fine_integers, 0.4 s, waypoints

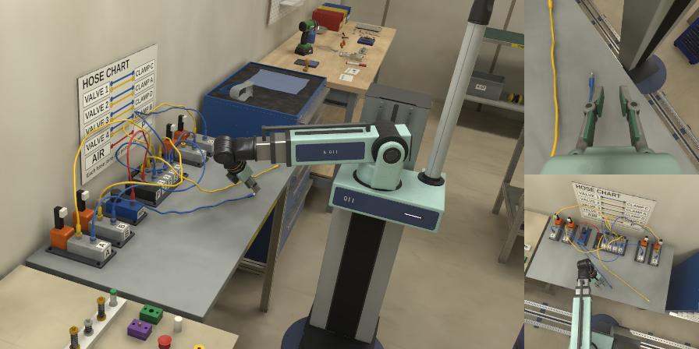R 78 -411 85, -55 33 -77, 51 86 0, 26. Base. Camera 1712 33 1020, -86 -22 -46, -30 94 12
7792,-41101,8491,-6539,-23691,-2375,2600,0,0,0

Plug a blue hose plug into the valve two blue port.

2337,-43451,4278,-6250,-21358,-3206,2600,-17,2,0
